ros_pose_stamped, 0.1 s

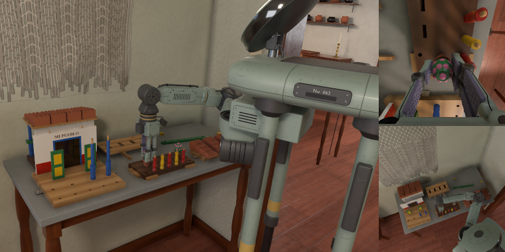R 594 -10 50, -1 1 -100, -94 34 1, 33. Base. Camera -108 941 590, 45 -83 -33, -86 -50 7
pose: {position: {x: 0.5943, y: -0.0103, z: 0.0498}, orientation: {x: 0.574, y: -0.819, z: -0.004, w: 0.000}}
gripper: {position: 0.0332}
base: {forward: 0.0000, left: 0.0000, turn_left: 0.000}

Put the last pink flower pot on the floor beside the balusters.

pose: {position: {x: 0.5944, y: -0.0102, z: 0.0452}, orientation: {x: 0.573, y: -0.819, z: -0.004, w: 0.000}}
gripper: {position: 0.0303}
